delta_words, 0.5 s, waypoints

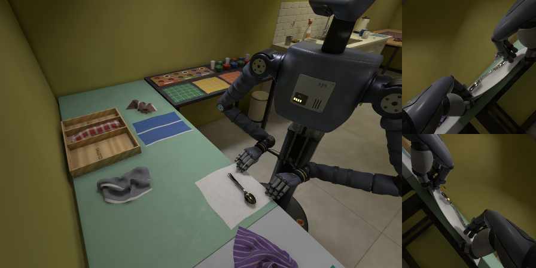R 218 726 658, -63 66 -40, -38 -72 -59, 15, tips 19 27 125, 21 58 126, 4 57 125, -12 58 121, -28 97 106. L 313 722 521, -62 68 -39, 67 72 18, 0, tips 16 -46 124, 21 -57 126, 4 -53 125, -12 -49 122, -27 -51 109. Base. Camera 732, 1 61 79, 100 -2 0

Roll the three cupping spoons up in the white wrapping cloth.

R right 4 away 2 tipnear 1 close 3t500505500i500500500m500501500r500500500l500500500 L near 1t501485494i499512496m501504498r500500500l499499500 B500500500
